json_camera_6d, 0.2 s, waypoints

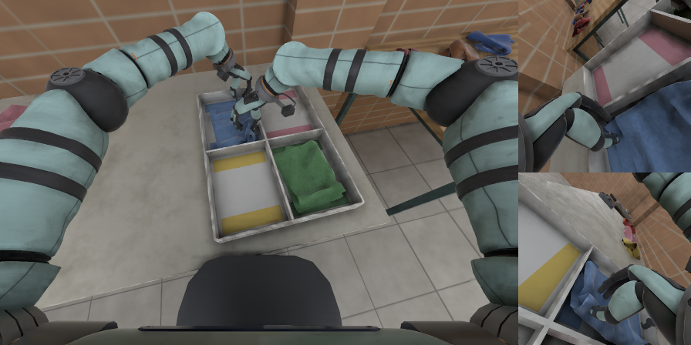R -37 -136 518, -4 46 89, -100 -2 -3, 22, tips 13 22 104, 18 57 105, 3 57 106. L -62 -255 588, -15 54 83, -82 41 -41, 22, tips 12 -22 105, 18 -56 105, 4 -56 105. Base. Head 0 49. Camera 449, 0 -46 -89
{"right": {"position": [-0.037, -0.136, 0.518], "rotation": [0.000, 0.887, -0.461, -0.999, -0.018, -0.034], "gripper": 0.022, "thumb": [0.013, 0.022, 0.104], "index": [0.018, 0.057, 0.105], "middle": [0.003, 0.057, 0.106]}, "left": {"position": [-0.062, -0.255, 0.588], "rotation": [0.559, 0.738, -0.378, -0.816, 0.410, -0.407], "gripper": 0.022, "thumb": [0.012, -0.022, 0.105], "index": [0.018, -0.056, 0.105], "middle": [0.004, -0.056, 0.105]}, "base": [0.000, 0.000, 0.000], "head": [0.000, 0.849]}

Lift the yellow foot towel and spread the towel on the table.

{"right": {"position": [-0.037, -0.144, 0.500], "rotation": [0.000, 0.888, -0.461, -0.999, -0.017, -0.034], "gripper": 0.023, "thumb": [0.013, 0.021, 0.104], "index": [0.018, 0.057, 0.105], "middle": [0.003, 0.057, 0.106]}, "left": {"position": [-0.063, -0.263, 0.572], "rotation": [0.559, 0.738, -0.379, -0.816, 0.410, -0.407], "gripper": 0.022, "thumb": [0.012, -0.022, 0.105], "index": [0.017, -0.057, 0.105], "middle": [0.004, -0.056, 0.105]}, "base": [0.000, 0.000, 0.000], "head": [0.000, 0.849]}
